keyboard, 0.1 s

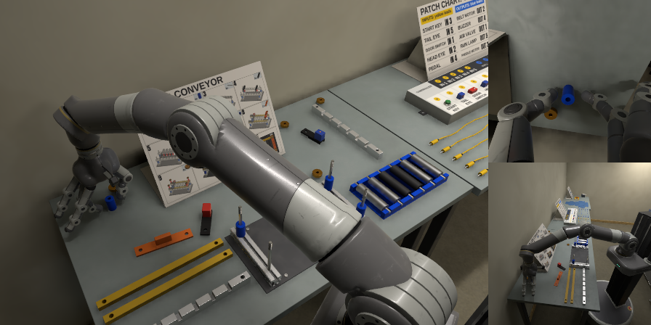R -383 799 726, 0 100 0, -75 0 -66, 43, tips 0 -34 176, 30 122 160, 0 32 178, -30 124 157. Base. Camera 1635, -1 67 74, 100 1 0

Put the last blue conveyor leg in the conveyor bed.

> x5 thumb 0 3 0 middle 0 -4 0
